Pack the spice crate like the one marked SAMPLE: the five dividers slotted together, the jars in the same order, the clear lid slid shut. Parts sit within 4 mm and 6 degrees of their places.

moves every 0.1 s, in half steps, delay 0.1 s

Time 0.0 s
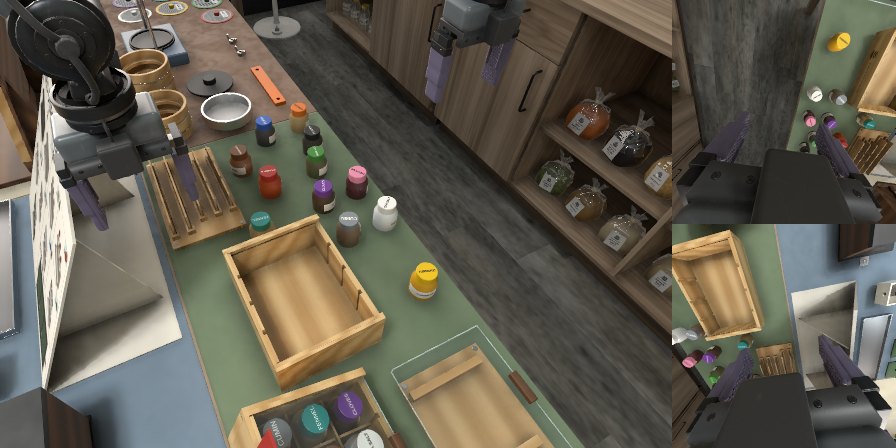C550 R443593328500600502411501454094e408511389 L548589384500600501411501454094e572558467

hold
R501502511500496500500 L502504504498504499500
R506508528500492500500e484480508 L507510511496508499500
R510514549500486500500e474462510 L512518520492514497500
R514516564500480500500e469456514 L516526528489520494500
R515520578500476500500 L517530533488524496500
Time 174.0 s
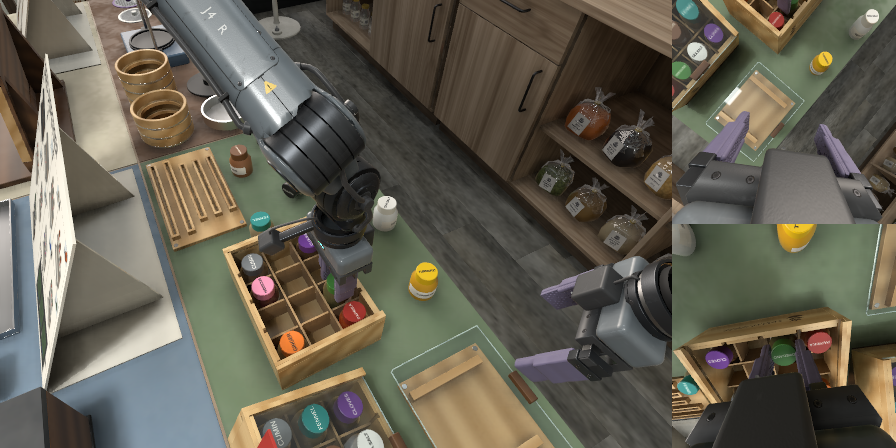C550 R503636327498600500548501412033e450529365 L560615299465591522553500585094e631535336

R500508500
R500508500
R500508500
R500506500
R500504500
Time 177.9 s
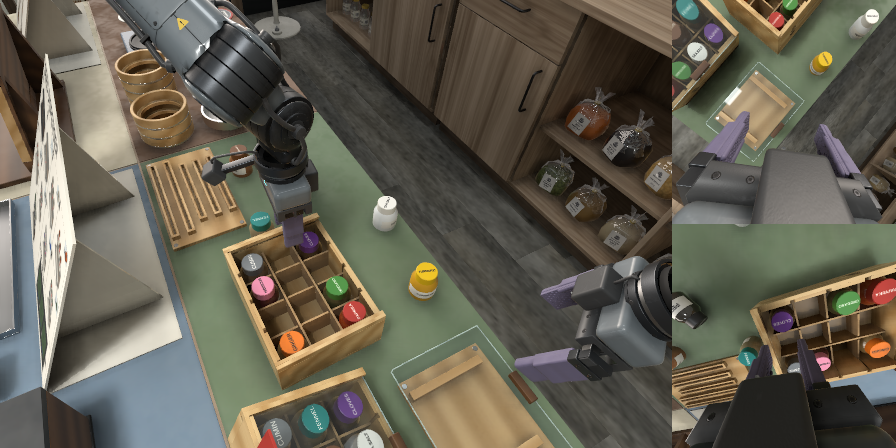C550 R483628348498600500538501407038e424525382 L560615299465591522553500585094e631535336

R448510551500508500500
R458520541500506500500
R476526524
R491528508
R500518500
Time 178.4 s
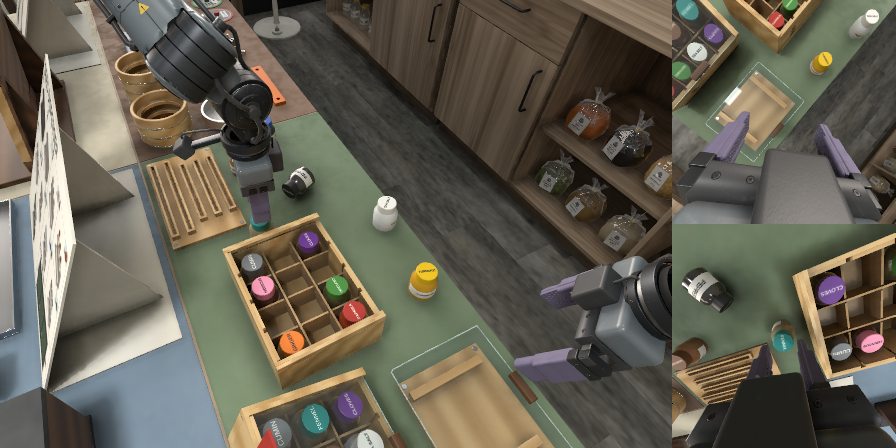C550 R471632361498600500532501405038e414522394 L560615299465591522553500585094e631534336

hold
hold
hold
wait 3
R501502498501502498506
R501506498
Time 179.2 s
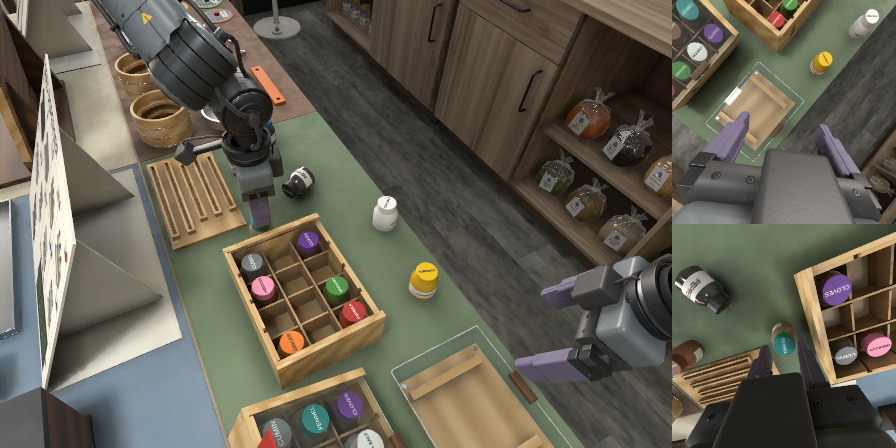C550 R471634361499600501531501405038e415523394 L560615299465591522553500585094e631534336

R500510500
R502514501
R500520500
R500522500
R499518502
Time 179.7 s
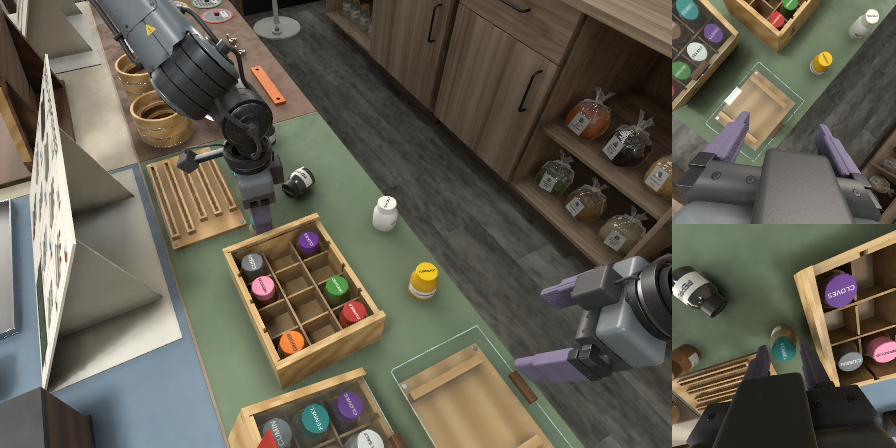C550 R471639361499600501531501405044e417525394 L560615299465591522553500585094e631534336

R499514502
R500508500
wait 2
R500500500500500500460
R500500500500500500460
R500500500500500500460
hold
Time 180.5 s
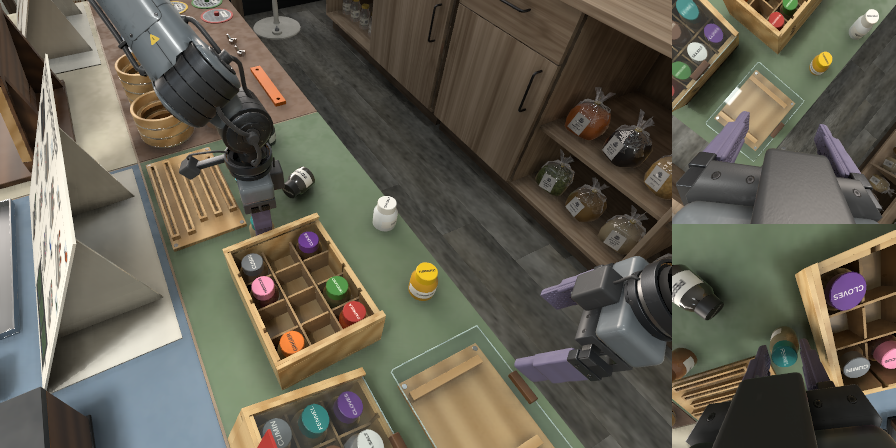C550 R471641361499600501531501405043e417526394 L560615299465591522553500585094e631534336

hold
R500500500500500500490
R500500500500500500490
R500500500500500500490
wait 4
R500484500
R500466500
R498450499
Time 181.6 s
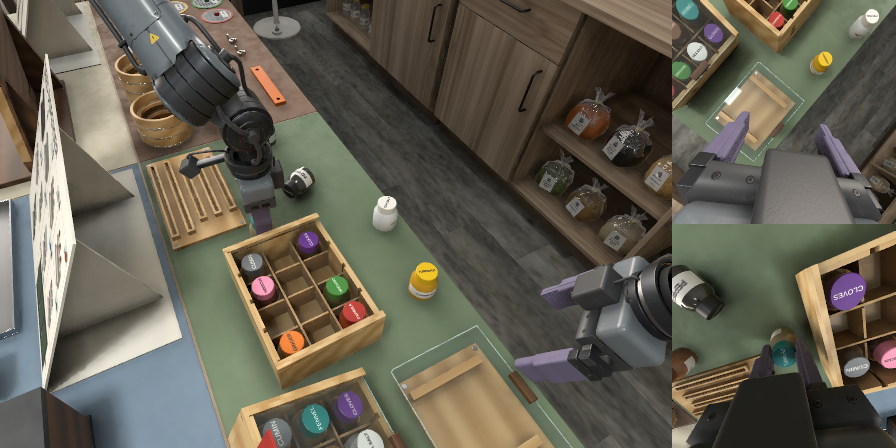C550 R471639361499600501531501405033e417526394 L560615299465591522553500585094e631534336

R500440500
R501432498500502503500e483470492
R502432497500506503500
R506448489500518500500
R508466486500530500500
